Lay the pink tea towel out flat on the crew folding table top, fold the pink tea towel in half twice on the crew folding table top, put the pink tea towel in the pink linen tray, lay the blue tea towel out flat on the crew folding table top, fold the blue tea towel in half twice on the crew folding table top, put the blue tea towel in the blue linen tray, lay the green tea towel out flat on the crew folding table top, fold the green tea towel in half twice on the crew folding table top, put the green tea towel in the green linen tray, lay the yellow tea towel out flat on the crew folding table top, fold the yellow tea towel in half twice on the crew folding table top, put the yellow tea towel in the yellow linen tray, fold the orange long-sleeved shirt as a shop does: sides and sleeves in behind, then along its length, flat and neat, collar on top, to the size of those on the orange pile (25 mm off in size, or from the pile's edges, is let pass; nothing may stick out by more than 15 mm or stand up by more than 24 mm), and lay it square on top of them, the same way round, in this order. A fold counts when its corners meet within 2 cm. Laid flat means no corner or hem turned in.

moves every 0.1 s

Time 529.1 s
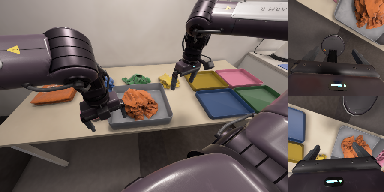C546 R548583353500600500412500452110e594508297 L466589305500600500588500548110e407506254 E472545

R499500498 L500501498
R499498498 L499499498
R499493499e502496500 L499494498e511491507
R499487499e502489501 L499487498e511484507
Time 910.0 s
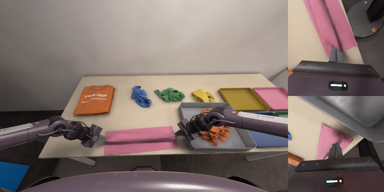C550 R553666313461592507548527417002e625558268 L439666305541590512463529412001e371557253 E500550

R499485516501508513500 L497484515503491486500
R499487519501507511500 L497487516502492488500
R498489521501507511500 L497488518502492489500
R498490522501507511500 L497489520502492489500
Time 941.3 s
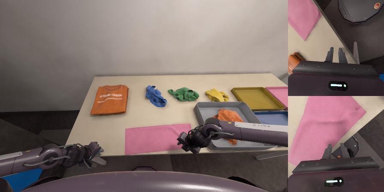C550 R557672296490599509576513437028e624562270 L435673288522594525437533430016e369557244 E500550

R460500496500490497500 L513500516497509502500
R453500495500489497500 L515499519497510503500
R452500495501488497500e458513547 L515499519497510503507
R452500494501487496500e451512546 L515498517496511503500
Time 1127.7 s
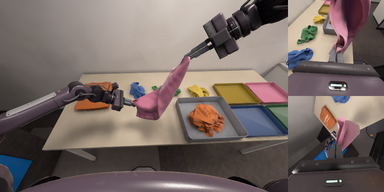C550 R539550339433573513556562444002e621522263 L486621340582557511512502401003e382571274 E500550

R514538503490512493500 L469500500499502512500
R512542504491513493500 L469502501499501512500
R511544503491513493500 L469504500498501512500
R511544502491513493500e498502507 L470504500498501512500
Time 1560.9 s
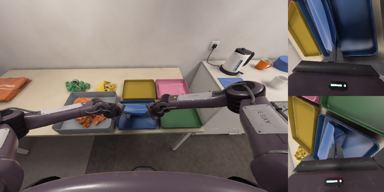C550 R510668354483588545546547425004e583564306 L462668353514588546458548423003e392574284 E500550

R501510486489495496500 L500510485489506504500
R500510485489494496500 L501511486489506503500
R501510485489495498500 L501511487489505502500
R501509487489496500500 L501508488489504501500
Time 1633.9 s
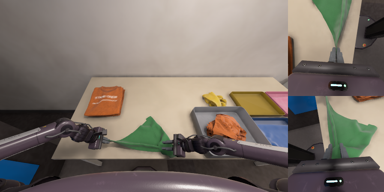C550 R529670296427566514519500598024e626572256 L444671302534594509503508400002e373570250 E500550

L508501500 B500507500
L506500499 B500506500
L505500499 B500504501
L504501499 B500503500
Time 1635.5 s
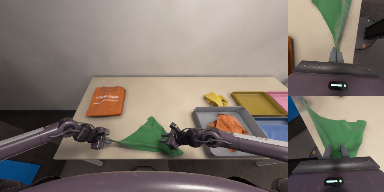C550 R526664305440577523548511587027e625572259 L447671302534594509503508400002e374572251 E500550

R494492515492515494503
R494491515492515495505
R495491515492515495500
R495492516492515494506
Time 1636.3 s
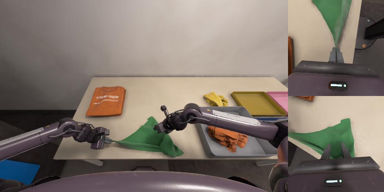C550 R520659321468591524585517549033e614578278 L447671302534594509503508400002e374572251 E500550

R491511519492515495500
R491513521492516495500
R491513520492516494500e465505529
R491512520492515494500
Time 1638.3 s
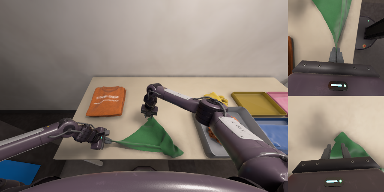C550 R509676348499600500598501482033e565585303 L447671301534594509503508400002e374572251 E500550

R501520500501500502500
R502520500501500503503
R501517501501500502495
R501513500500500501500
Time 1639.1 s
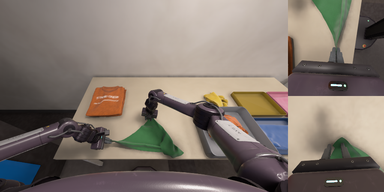C550 R509687349495600502598505482031e563589301 L447671302534594509503508400002e374572251 E500550

hold
hold
hold
hold
R501503499500500500496
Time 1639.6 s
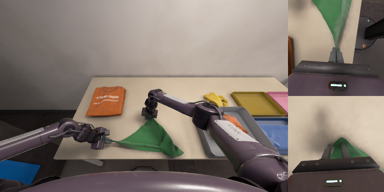C550 R509687349495600501598505482031e562589302 L447671302534594509503508400002e374572251 E500550

hold
hold
R501503499500500501505
hold
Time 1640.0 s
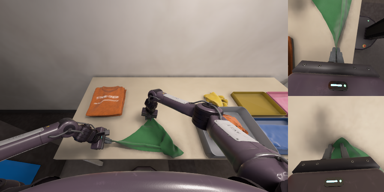C550 R509687349495600501598505482026e562589302 L447671302534594509503508400002e374572251 E500550

R501503499
R501503499500500500495
R502503499
R502503499500500501496
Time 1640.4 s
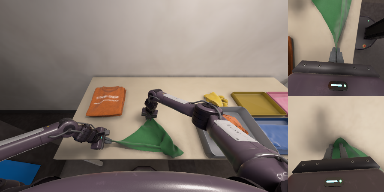C550 R509687349496600501598504482018e562589302 L447671302534594509503508400002e374572251 E500550

hold
R503503499500500501495
hold
R503503499500500500497
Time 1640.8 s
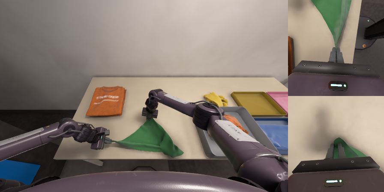C550 R510687349495600501598505482010e563589301 L447671302534594509503508400002e374572251 E500550

R504503498
R504503498501500500497
hold
R503503498500500500495
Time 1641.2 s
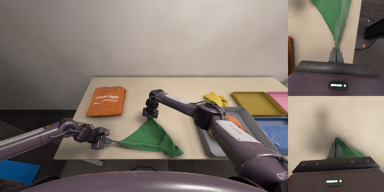C550 R510687349495600502598505482004e564589301 L447671302534594509503508400002e374572251 E500550

hold
R504503498
hold
R504503498
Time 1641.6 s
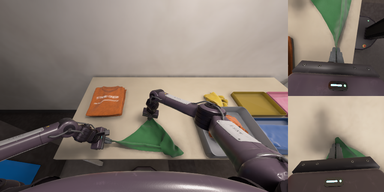C550 R511687348495600502598506482002e565589301 L447671302534594509503508400002e374572251 E500550

hold
hold
R503503498
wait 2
R504501499500498500500 L501500500
R507497501500495500500 L501498500
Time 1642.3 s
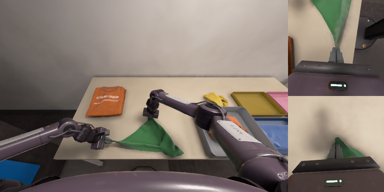C550 R511687348495600502598506484002e566589301 L447671302534594509503508400002e374572251 E500550

R510490504500491500500 L501495500500500501500
R511483506500487501500 L501493499
R512480507501485501500 L500492499500500501500
R513479508501484501500 L500492499500500501500
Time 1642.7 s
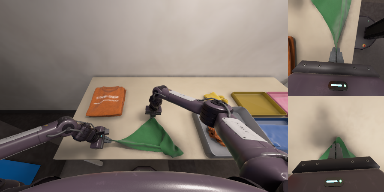C550 R516681351494600501600506501002e570585302 L447668302533594509503509400002e374571251 E500550

R514479508501483501500 L500492499500500501500
R514479509501483501500 L501492499500500502500
R515478507501484501500 L501490500
R515476504502484502500 L502487501
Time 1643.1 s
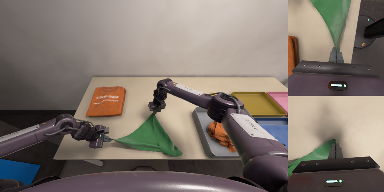C550 R521671355492600501596508526002e576579304 L447664302531595509503509400002e373570251 E500550

R518474501503484504500 L503482502
R521473497504484505500 L506477503499501501500
R523471495505484506500 L507474505
R524470493505485506500 L507474505499500500500
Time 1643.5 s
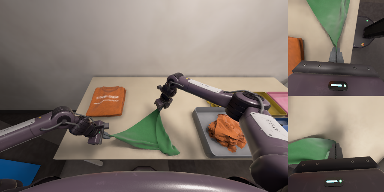C550 R530659355485599505586511550002e591573300 L449654304530595508502508400002e373568252 E500550

R524471493506485506500 L507473506
R523472492506485506500 L507473507499500500500
R524471492505484506500 L507472506499501500500
R524471492505484506500 L507472506499501500500
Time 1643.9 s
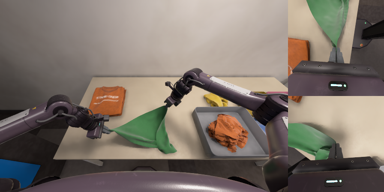C550 R540645352474596508571513569002e606567291 L451641307531595507502507400002e374567255 E500550

R524471491505485506500 L507472505
R524470490506486506500 L508472505499500500500e504497517
R523470488506487506500 L508473505e505492520
R522471485506489506500 L508474505498501500500e505489521
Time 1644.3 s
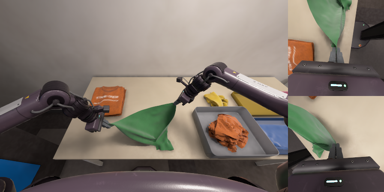C550 R549633348465593510555512582002e618561280 L454630309531595506502506400002e375565261 E500550

R521471483506492507500 L509474506e506487521
R519472481506494507500 L509474507498500500500e507485521
R518473479506495507500 L509474506e507484520
R518472479507496507500 L509475506499501500500e507481519
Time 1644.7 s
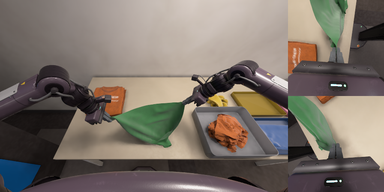C550 R559619340454587515543508590002e627556264 L458617313531595504502503400002e377559269 E500550

R520472478507496507500 L509474506499501500500e507478517
R521471478507495507500 L509473506498501500500
R519472478506495507500 L509474505e508475515
R516472480506495507500 L509475505e508473512
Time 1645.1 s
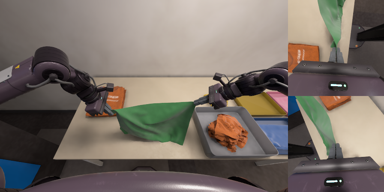C550 R568606331444580521537502593002e631551245 L462605316531595501500501400002e380549276 E500550

R514472481504494507500 L507474504499500500500e506475509
R513472483503494506500 L505474501e507476506
R511473484502493506500 L503474500e505477502
R509473484502492506500 L502473499e505476501
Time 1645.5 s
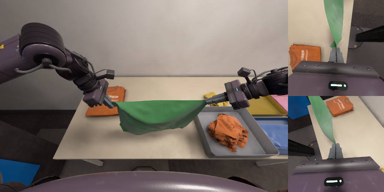C550 R574593324434573519528500596002e631548235 L465592318531595501501501400002e382538278 E500550

R508474485502492506500 L502474499e505477500
R507477486501493505500 L501477499e505479499
R505483489500495504500 L501484499e504484499
R502490493500497502500 L500491499e503489500
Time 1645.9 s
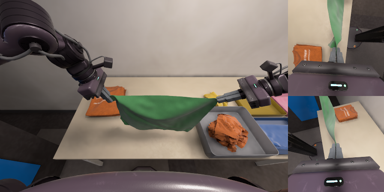C550 R577583318427567514519500598002e631547233 L466583318530595501500501400002e383531278 E500550

R500496496 L499497499e502494500
hold
L499501499
hold
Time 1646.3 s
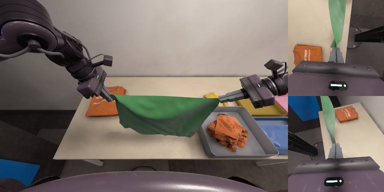C550 R578582317427567513518500598002e631547233 L466582318531595500500500400002e384529277 E500550

hold
hold
L498501498
R497501498 L497501498
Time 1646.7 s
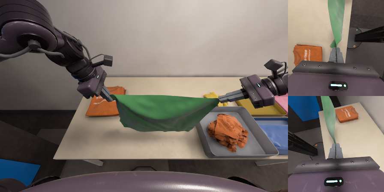C550 R578582317427567513518500598002e631547233 L466582318531595500500500400002e384530277 E500550

hold
hold
hold
hold
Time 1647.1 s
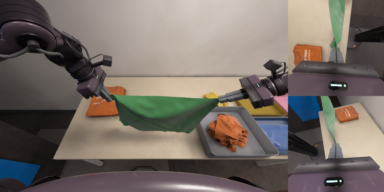C550 R577582317427567513518500598002e631547233 L466582318531595500500500400002e384530277 E500550

hold
R499500499
hold
hold
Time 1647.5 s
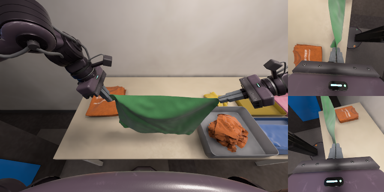C550 R577582317427567513518500598002e631547233 L466582318531595500500500400002e383530277 E500550

hold
hold
hold
hold
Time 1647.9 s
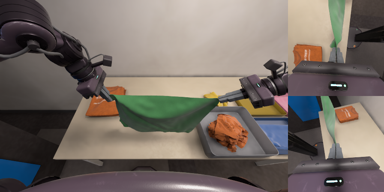C550 R577582317427567513518500598002e631547233 L466582318531595500500500400002e384530277 E500550

hold
hold
hold
hold
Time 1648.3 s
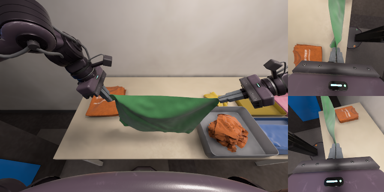C550 R577582317427567513518500598002e631547233 L466582318531595500500500400002e384530277 E500550

hold
B494500500
B481500500
B467501500
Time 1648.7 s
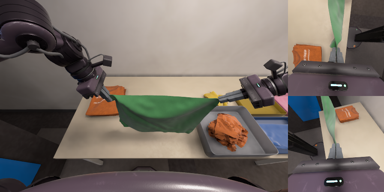C550 R577582317427567513518501598002e631547230 L466582317531595500500500400002e384529274 E500550

L499498492 B455501500
B446501500
B442501500
B444501500
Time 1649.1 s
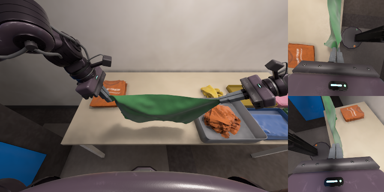C550 R577582317427567513518500598002e631547229 L466581317531595501500501400002e383530273 E500550

B450500500
B460500500
B473500500
B487500500
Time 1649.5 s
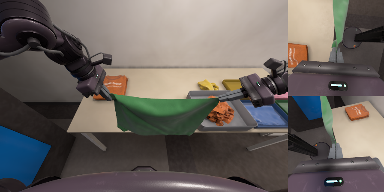C550 R577581319427567513518500598002e631548236 L466580319531595501500501400002e384529279 E500550

hold
hold
hold
hold
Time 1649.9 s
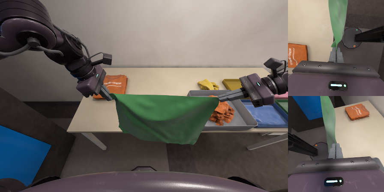C550 R577582318427567513518500598002e631547233 L466582318531595500500500400002e384529276 E500550

hold
hold
hold
hold
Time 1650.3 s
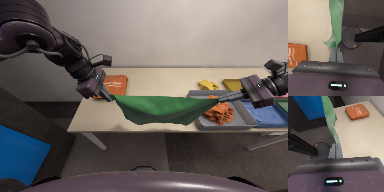C550 R577582318427567513518500598002e631547233 L466582318531595501500501400002e383530278 E500550

hold
hold
hold
hold
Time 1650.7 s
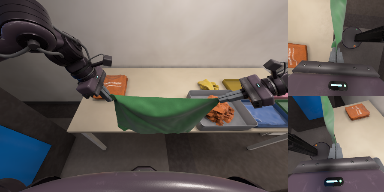C550 R577582317427567513518500598002e631547232 L466582318531595500500500400002e384530277 E500550

hold
hold
hold
hold
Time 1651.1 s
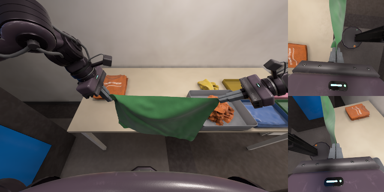C550 R577582318427567513518500598002e631547233 L466582318531595501500500400002e384530277 E500550

hold
hold
hold
hold
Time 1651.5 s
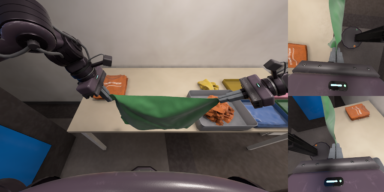C550 R577582317427567513518500598002e631547233 L466582318531595500500500400002e384530277 E500550

hold
hold
hold
hold
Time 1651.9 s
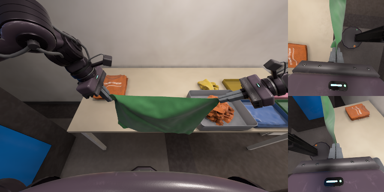C550 R577582317427567513518500598002e631547233 L466582318531595500500500400002e384530277 E500550

hold
hold
hold
hold
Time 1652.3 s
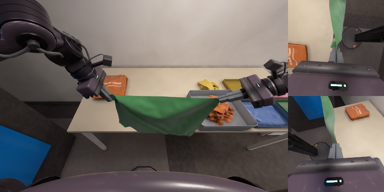C550 R577582317427567513518500598002e631547233 L466582318531595500500500400002e384530277 E500550

hold
hold
hold
hold
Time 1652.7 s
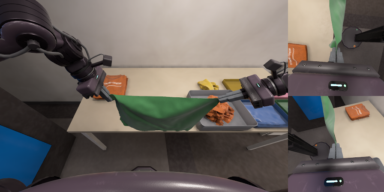C550 R577582317427567513518500598002e631547233 L466582318531595500500500400002e384530277 E500550

hold
hold
hold
hold
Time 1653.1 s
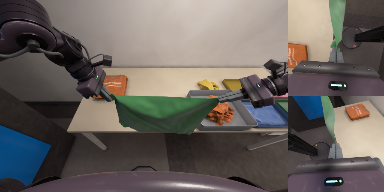C550 R577582317427567513518500598002e631547233 L466582318531595500500500400002e384530277 E500550

hold
hold
hold
hold
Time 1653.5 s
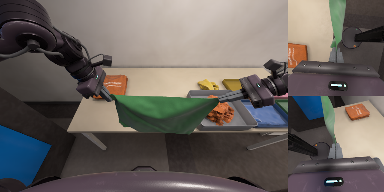C550 R577582317427567513518500598002e631547233 L466582318531595500500500400002e384530277 E500550

hold
hold
hold
hold
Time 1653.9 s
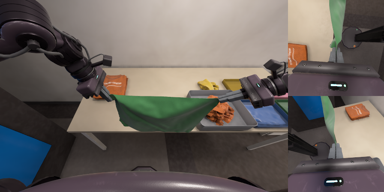C550 R577582317427567513518500598002e631547233 L466582318531595500500500400002e384530277 E500550

hold
hold
hold
hold
